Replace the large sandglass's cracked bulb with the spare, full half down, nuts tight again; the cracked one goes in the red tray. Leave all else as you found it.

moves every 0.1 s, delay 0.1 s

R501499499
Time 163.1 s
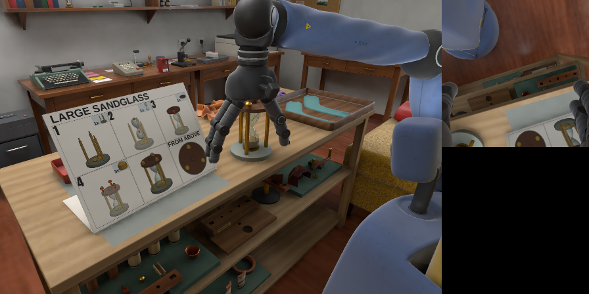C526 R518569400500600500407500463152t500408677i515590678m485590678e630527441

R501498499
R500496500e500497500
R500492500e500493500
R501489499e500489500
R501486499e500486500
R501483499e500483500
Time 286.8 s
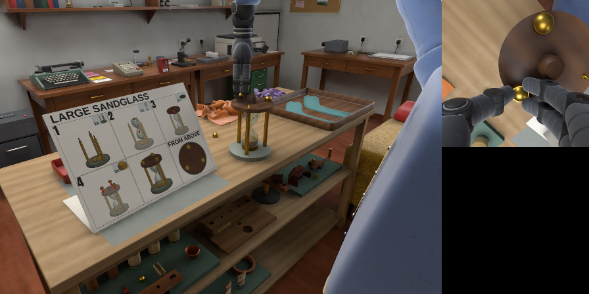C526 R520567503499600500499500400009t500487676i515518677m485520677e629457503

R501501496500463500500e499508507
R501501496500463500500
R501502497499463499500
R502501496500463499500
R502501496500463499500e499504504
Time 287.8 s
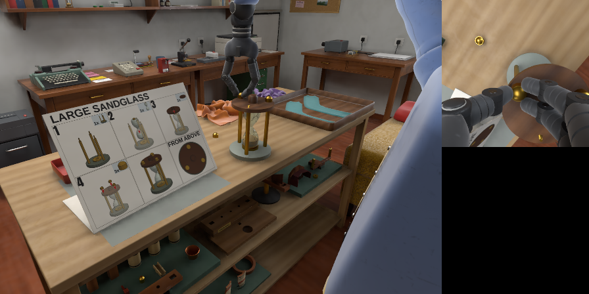C526 R519567502499600500598501479010t500485676i515517677m485518677e628457503

R503502496500463499500t500507498e500508508
R502502497500463500500
R502501497499464499500
R503501496500464499500
R503501496500464499500e500502501
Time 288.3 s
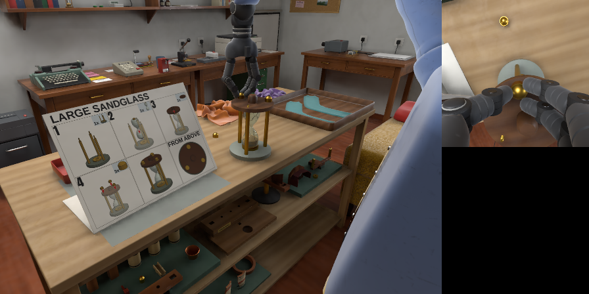C526 R519567502500600500589500546011t500485677i515519677m485518677e628457503

R504501496500463499500t500506498i500498500e501507507
R503501497500463500500t500505498
R503501497500464500500
R503500497500464499500
R503500498500463499500
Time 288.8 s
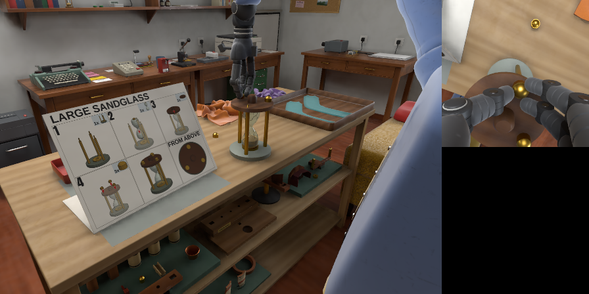C526 R519567501499600500540500591011t500487676i515522678m485518677e629457503

R502501498499463499500t500503499i500494499e500506505
R502501498499465499500
R502501498500471500500i500493498m500499500
R501500497500479500500
R501501497500488499500
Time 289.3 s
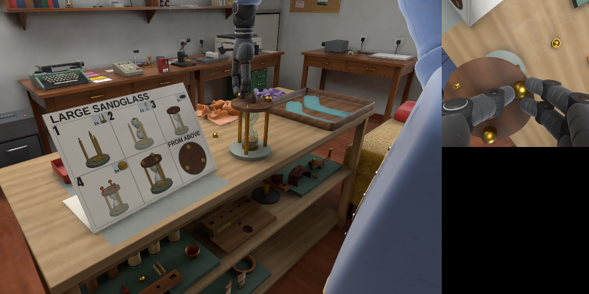C526 R520567501500600500481500598010t500488676i515523678m485518677e630456502

R500501498
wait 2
Rt500501500i500495499
Ri500498500m500499500
Rt500499500i500501500m500501500
Rt500498500i500502500m500502500
Rt500496500i500503500m500504500
Rt500495500i500504500m500505500
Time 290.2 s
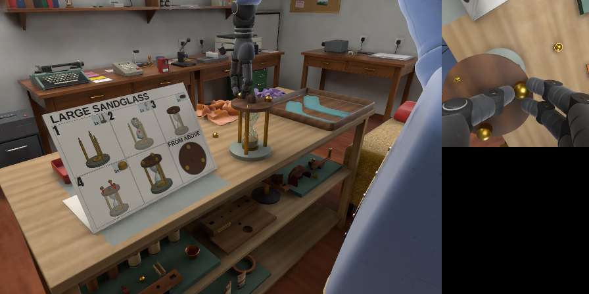C526 R520567501500600500474500597013t500487676i515525678m485519677e629456501

R500500498
Ri500503500m500504500
Ri500500499m500501500
Rt500495500i500497500
R500497499i500494500m500498501
R500494499t500495501
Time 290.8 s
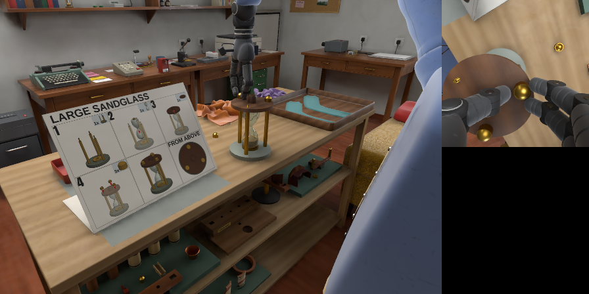C526 R520567501501600500474500597022t500482676i515527678m485524677e629456502

R500492498500502500500
R500492498500511500500
R499493499500522500500t500499500
R499496499500535500500
R499498498500545500500
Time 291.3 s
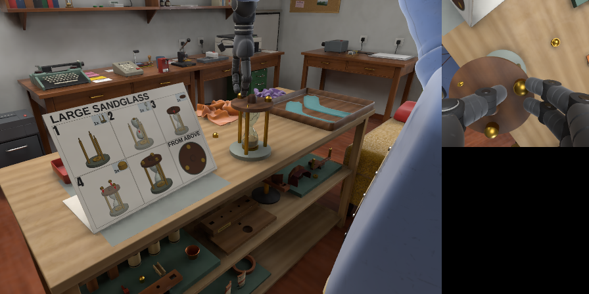C526 R520564501500600500491500600023t500477677i515523678m485522678e630456502

R499499499500549500500e499511511
R498498499500550500500
R498498499500550500500
R499499500501550500500e498510509
R500499500501550500500
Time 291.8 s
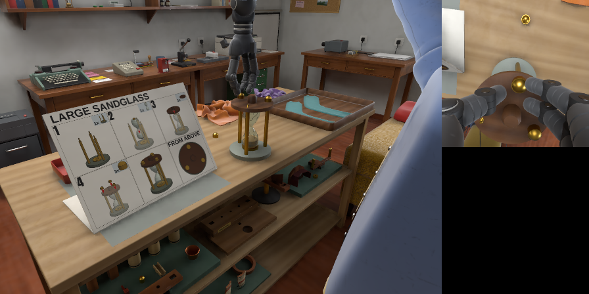C526 R519564501500600499571501570024t500476677i515522678m485522678e629462507

R499499499500549500500e498509507
R499499500500550500500
R500499500500550500500
R501499500500550500500e499509508
R500499500500550500500
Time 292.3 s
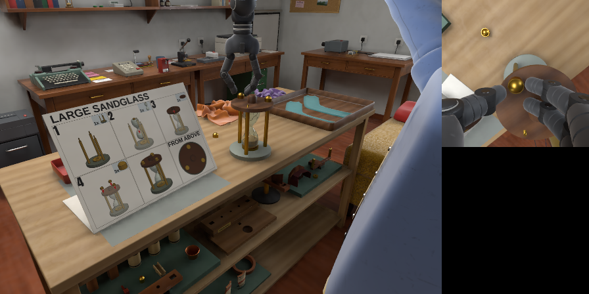C526 R519564502499600500599500485024t500476677i515522678m485522678e629466511

R500499499500549500500
R501499499500547500500e500498498
R501499500500546499500e501492493
R501497499500547500500
R501499499500549500500e500508507
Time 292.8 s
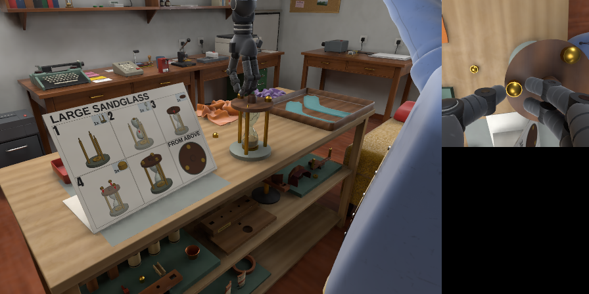C526 R520564502500600500550500413024t500476677i515522678m485522678e629466511

R502500500500548500500
R501499499500546500500e501498499
R501499498500546500500e502493494
R501497497500547500500
R501498497500546500500e500507505
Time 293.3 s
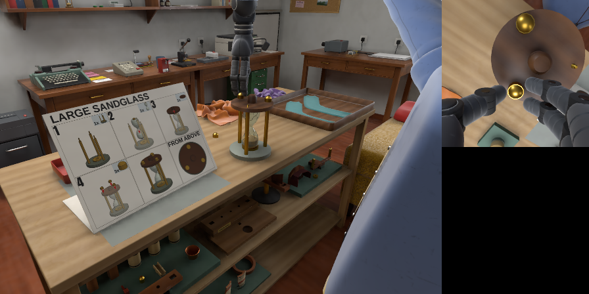C526 R520564502500600500464500407024t500476677i515522678m485522678e629466511

R501499499500546500500
R501499498500546500500e501497498
R501499498500544500500e501493495
R501497496500543500500
R501499497500545500500e500507505
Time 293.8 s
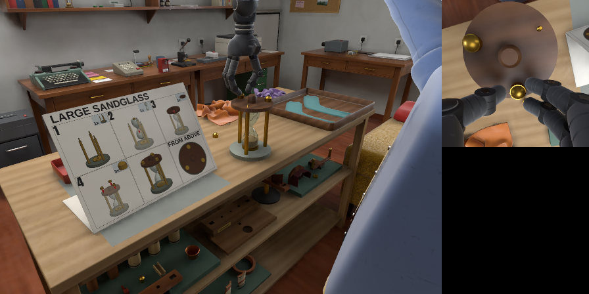C526 R521564502500600500406500466024t500476677i515522678m485522678e630466511

R500499498500547500500
R500499497500542500500e500500500
R500499497500533500500e502488491
R500499497500520500500e502485488
R500502498500509500500e502490491
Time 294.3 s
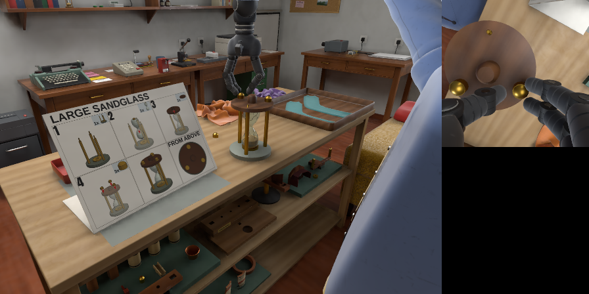C526 R521564501501600500409500541024t500476677i515522678m485522678e630466511

R500505500
R500506500
R500505499
R500503498
hold
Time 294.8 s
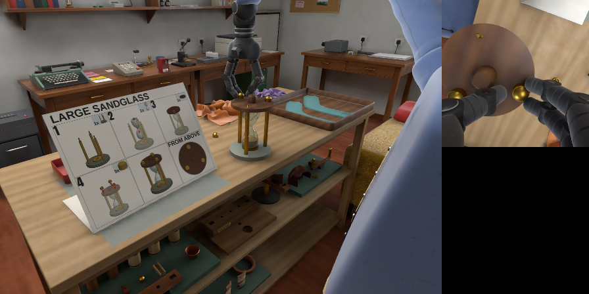C526 R521567502501600500412501548023t500477676i515522678m485522678e630463509

Rt500498501
R500500497
hold
Rt500499501i500499500
Rt500504500i500495500
Rt500505500
Rt500505500i500499500
Rt500505500
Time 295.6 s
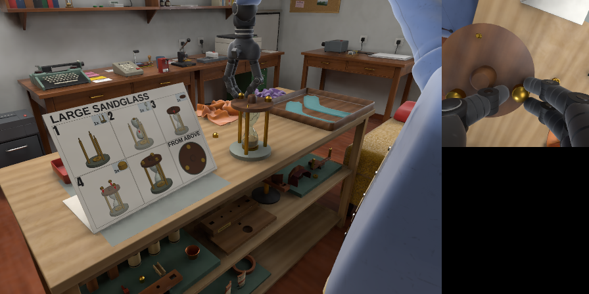C526 R521567501500600500412500548018t500481677i515520679m485523678e630464509

Rt500505500
Rt500505500
Rt500505500
Rt500501499i500498499
Rt500506497i500493498m500494498
Rt500511495i500489497m500489497
Rt500513494i500488496m500487496
hold
Rt500513494
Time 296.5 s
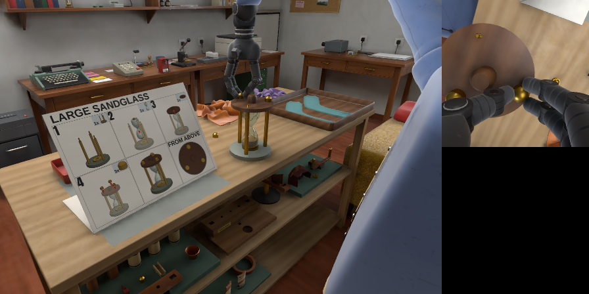C526 R521567501500600500412500548010t500488676i515519678m485522678e630464509

Ri500489496
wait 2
R501499498500492500500
R501499498500483500500e501497498
R501499498500474500500
R500499498500467500500e500495496
R500499498500463500500
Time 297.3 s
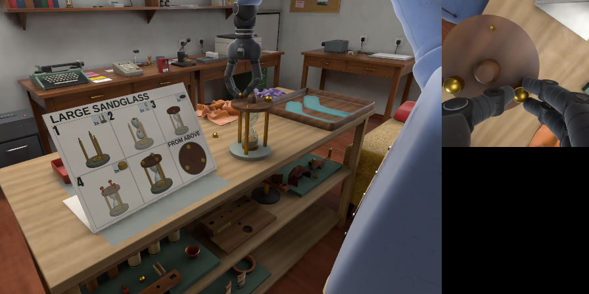C526 R521567502500600500402500521010t500488676i515518678m485522678e630462508

R500499498500462500500e500495495
R500499498500462500500
R500499497500463500500
R500499497500463500500e498494494
R500499498500463499500
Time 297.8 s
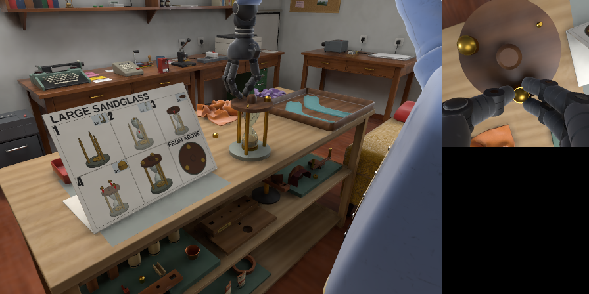C526 R521567502499600500411500455010t500488676i515518678m485522678e631459505

R500499498500462499500e497501501
R500500498500462500500e499509508
R500500498500462500500
R500500497500463500500
R500500497500463499500
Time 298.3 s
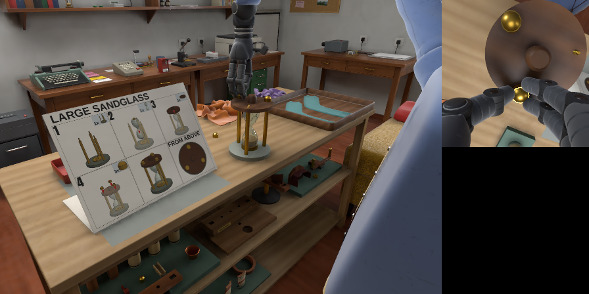C526 R520567503499600500459500409010t500487676i515517677m485522678e630458504

R500500497500462499500i500492497e497501502
R500500497500462500500e498506507
R500501496500462500500
R501501496500463500500
R501501495500463499500
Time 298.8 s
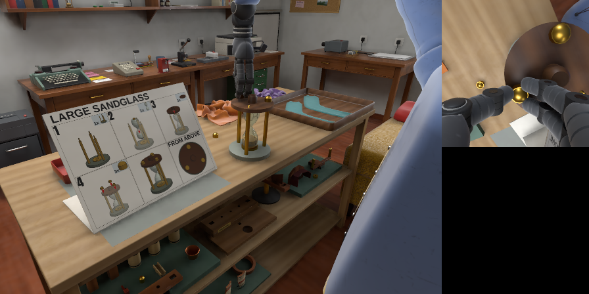C526 R519567503499600500526501403010t500486676i515516677m485521677e629458504

R501501496500462499500e498503501
R501502496500462499500e499508506
R502502497500463500500
R502502496500463499500i500494498m500491497
R502502496500463499500
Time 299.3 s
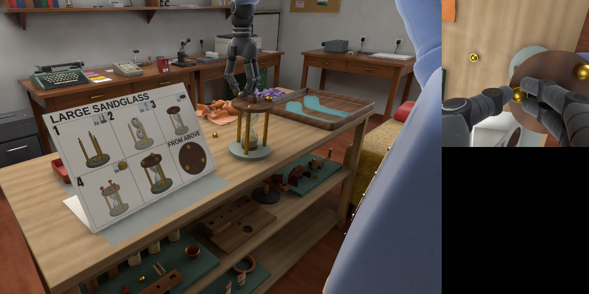C526 R519566503499600500581501441010t500485676i515516677m485520677e629458503

R502502496500463499500e498506507
R503502496500462499500
R503503497499462499500
R503503496500462499500
R503502496500463499500
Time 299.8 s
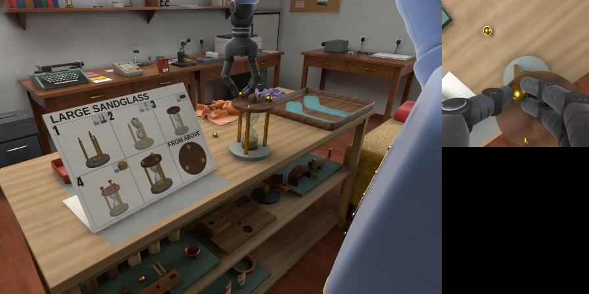C526 R519566502499600500600501506010t500485676i515516677m485520677e629457503

R504502495500463499500e500508507
R504503496500463499500
R503503497500463499500
R503502497500463499500
R503502496499463499500
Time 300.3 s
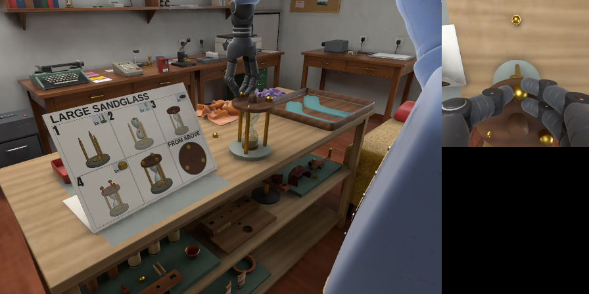C526 R519566502499600500574500567010t500486676i515517677m485520677e629457503

R504502496499463499500e501508508
R504502497500463500500
R504502498500462500500
R504502497500462499500
R503501497500464499500
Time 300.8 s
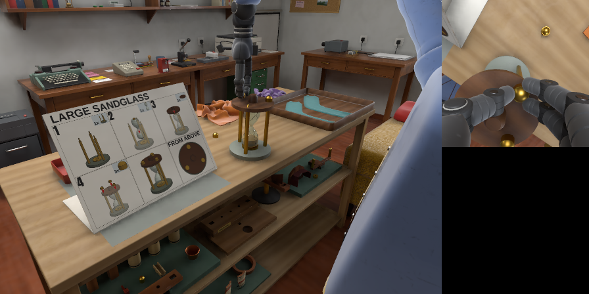C526 R519566501499600500514500599010t500488676i515518678m485521678e630457503

R503501497500471499500
R503501497500479499500i500490497m500488496
R502501497500488500500
hold
hold
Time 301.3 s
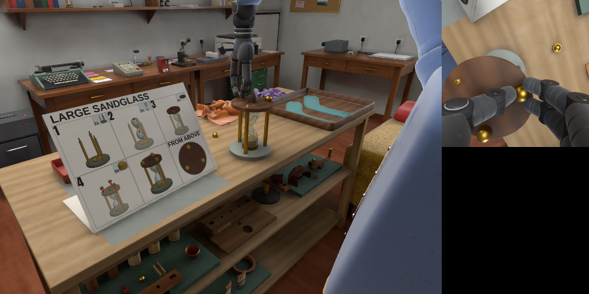C526 R520567501499600501475499597009t500490675i515520678m485523678e630455500

R502501497499500499500
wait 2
Rt500507497i500491497m500489497
Rt500503499i500497499m500496499
Rt500499500i500501500m500501500
Rt500498500i500502500m500502500
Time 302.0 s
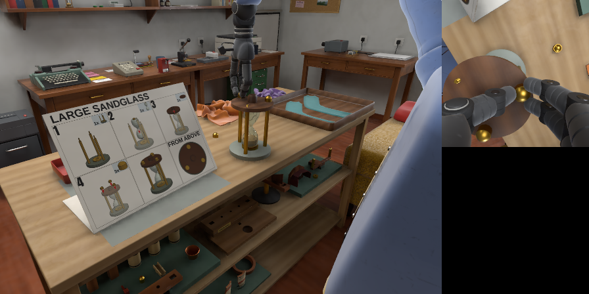C526 R520567501500600500474500597011t500490675i515521678m485524678e630455501

Rt500496500i500502500m500502500
Rt500495500i500502499m500502499
Rt500489501i500503500m500503500
Rt500490501
Rt500492501i500501500m500503500
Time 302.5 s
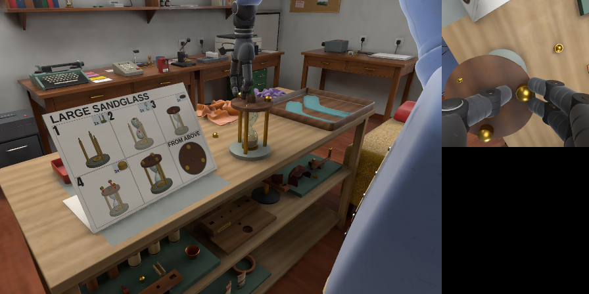C526 R520567501500600500474500597025t500481676i515527678m485529678e630455501

R500498498m500501500
R500497498t500496501m500497500
R501495498t500496501i500499499m500494500
R501493499500502500500t500496501m500494500
R500492499500511500500t500496501
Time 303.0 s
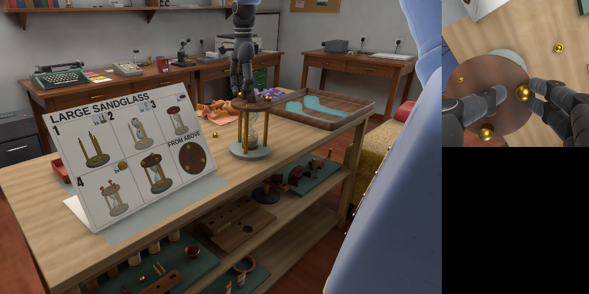C526 R520566501500600500475500597028t500476676i515527678m485527678e630455500

R499492499500522500500i500499500
R499495499500535500500t500500501i500497501m500499500e498505505
R499498499500545499500t500501500
R498499499500549499500
R498499500501550500500t500501499i500499500e497511510
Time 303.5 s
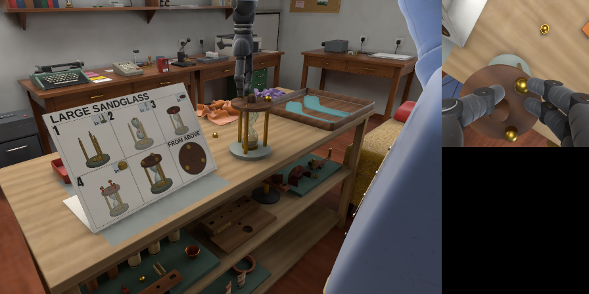C526 R520564501500600499532501595028t500474677i515524678m485524678e630456502

R498498501501550500500
R499499500500549500500
R499499500500549500500e499511510
R500499501500550500500
R499498500500550500500e498509508
